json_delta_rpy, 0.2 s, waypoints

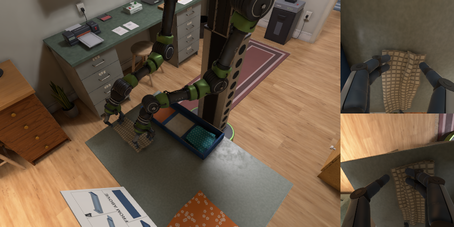R 648 -103 39, 17 -1 -99, -99 4 -17, 32, tips 0 -25 145, 12 25 146, -12 25 146. L 586 103 30, 3 1 -100, 100 4 3, 63, tips 0 57 145, 12 -23 146, -12 -23 146. Base. Camera 828 678 950, -38 -52 -77, -75 65 -7

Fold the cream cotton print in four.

{"right": {"position": {"x": -10.0, "y": 9.0, "z": 0.7}, "rotation": {"roll": 0.1, "pitch": 2.0, "yaw": 1.4}, "grip": 0.19, "thumb": {"thumb_x": 0.0, "thumb_y": 7.0, "thumb_z": -2.0}, "index": {"index_x": 0.0, "index_y": -5.0, "index_z": -1.0}, "middle": {"middle_x": 0.0, "middle_y": -5.0, "middle_z": -1.0}}, "left": {"position": {"x": 2.1, "y": -7.5, "z": 4.9}, "grip": 0.41, "thumb": {"thumb_x": 0.0, "thumb_y": -13.0, "thumb_z": 0.0}, "index": {"index_x": 0.0, "index_y": -0.2, "index_z": -0.1}, "middle": {"middle_x": 0.0, "middle_y": -0.2, "middle_z": -0.1}}, "base": {"forward": 0.0, "left": 0.2, "turn_left": 0.0}}
